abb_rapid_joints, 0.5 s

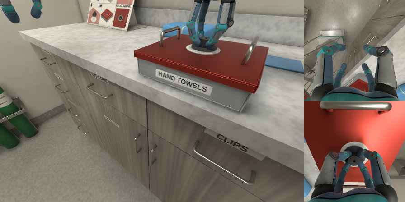R joints 76 36 -59 88 -98 99 145, 493 -127 83, 0 0 -100, -15 99 0, 24, tips 0 -19 123, 18 0 123, 0 18 123, -19 0 123. L joints 93 68 -83 103 -76 84 97, 459 269 140, 0 0 -100, 72 69 0, 60, tips 0 37 123, 37 0 123, 0 -37 123, -37 0 123. Torso joints 481. Base. Head 0 39. Camera 162 0 165, 78 0 -63, 0 -100 0
T_ROB_R: MoveAbsJ [76.3,36.2,-59.5,87.7,-98.4,98.9,145.3], vmax, fine, tool0;
T_ROB_R: g_MoveTo 23.8;
T_ROB_R: Set_thumb [0.0,-18.7,123.1];
T_ROB_R: Set_index [18.3,0.0,123.0];
T_ROB_R: Set_middle [0.0,18.5,123.0];
T_ROB_R: Set_ring [-18.9,0.0,122.7];
T_ROB_L: MoveAbsJ [92.9,67.7,-82.9,103.3,-76.3,84.2,97.4], vmax, fine, tool0;
T_ROB_L: g_MoveTo 59.8;
T_ROB_L: Set_thumb [0.0,36.5,123.2];
T_ROB_L: Set_index [36.9,0.0,123.3];
T_ROB_L: Set_middle [0.0,-36.7,123.3];
T_ROB_L: Set_ring [-36.8,0.0,123.0];
Set_torso [481.0];
Set_base [0.0,0.0,0.0];
Set_head [0.1,38.9];

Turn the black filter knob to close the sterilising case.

T_ROB_R: MoveAbsJ [76.3,36.2,-59.4,87.5,-98.3,99.0,145.3], vmax, fine, tool0;
T_ROB_R: g_MoveTo 44.1;
T_ROB_R: Set_thumb [0.0,-29.2,123.5];
T_ROB_R: Set_index [28.8,0.0,123.3];
T_ROB_R: Set_middle [0.0,28.9,123.4];
T_ROB_R: Set_ring [-28.2,0.0,123.1];
T_ROB_L: g_MoveTo 60.1;
T_ROB_L: Set_thumb [0.0,36.8,122.6];
T_ROB_L: Set_index [36.3,0.0,123.2];
T_ROB_L: Set_middle [0.0,-36.8,123.2];
T_ROB_L: Set_ring [-36.9,0.0,122.9];
Set_base [-0.3,0.0,0.0];
